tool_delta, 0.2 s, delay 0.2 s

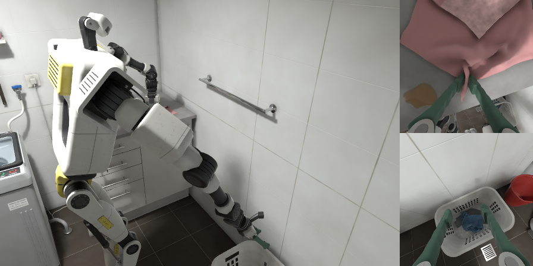R 310 1132 1002, 62 77 18, 28 0 -96, 74. L -325 904 1903, 0 100 -1, 100 0 -3, 6. Camera 1776, 0 48 88, 100 -1 0

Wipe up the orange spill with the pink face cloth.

R500500500 L488484476500500500498
